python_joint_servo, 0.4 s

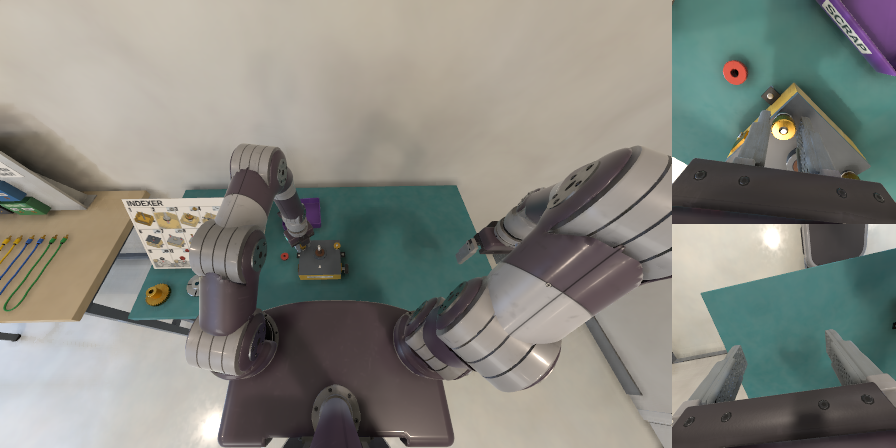R joints 45 -5 32 113 0 40 -45, 267 -392 305, 0 0 -100, 0 100 0, 94. L joints -9 46 22 100 -1 11 -135, 420 130 82, 1 0 -100, 57 -82 0, 33. Torso joints 865. Base. Head 0 57. Camera 12 -1 868, 54 0 -84, 0 -100 0
right.servo_j([0.784, -0.096, 0.558, 1.977, 0.008, 0.700, -0.791])
right.gripper.move(0.094)
left.servo_j([-0.163, 0.805, 0.389, 1.751, -0.011, 0.189, -2.355])
left.gripper.move(0.033)
torso.move(0.865)
base.move(0.000, 0.000, 0.000)
head.move(-0.002, 0.995)

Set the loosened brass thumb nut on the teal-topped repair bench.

right.servo_j([0.783, -0.095, 0.558, 1.976, 0.008, 0.700, -0.789])
left.servo_j([-0.162, 0.801, 0.395, 1.754, -0.007, 0.177, -2.665])
left.gripper.move(0.000)
